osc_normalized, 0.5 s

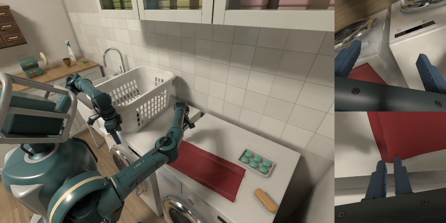R 617 -97 900, -1 2 -100, -99 -15 1, 12. L 311 47 1045, 8 -6 -100, 58 81 0, 86. Camera 70 -585 1614, 55 59 -58, 69 -72 -7

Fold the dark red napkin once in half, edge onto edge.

[0.013, -0.074, -0.004, -0.003, 0.015, 0.001, 0.72, 0.000, 0.000, 0.000, 0.000, 0.000, 0.000, -0.56]
